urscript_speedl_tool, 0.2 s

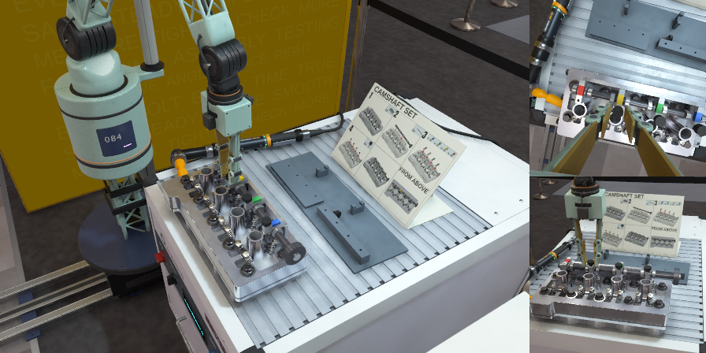R -98 798 1007, 0 100 0, 57 0 -82, 32. Camera 995, 0 63 78, 100 0 0

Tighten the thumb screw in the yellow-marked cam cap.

speedl(in_tool([0.000, -0.001, -0.003, 0.00, 0.00, -1.53]), a=5)
rq_move(208)
